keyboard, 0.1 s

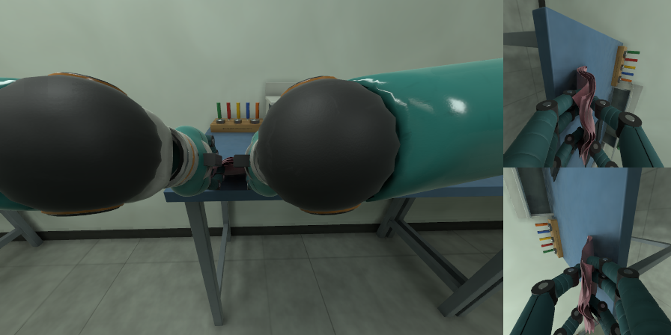R 8 153 292, -13 50 86, 1 87 -50, 0, tips 0 -10 147, 12 8 148, -12 7 148. L -73 152 291, 8 50 86, -2 -87 50, 0, tips 0 9 147, 12 -7 148, -12 -8 148. Base. Head 0 28. Camera 1063, 0 48 88, 100 0 0

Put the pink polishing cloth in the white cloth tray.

R> r11 w4 k1 L> r10 w4 k1
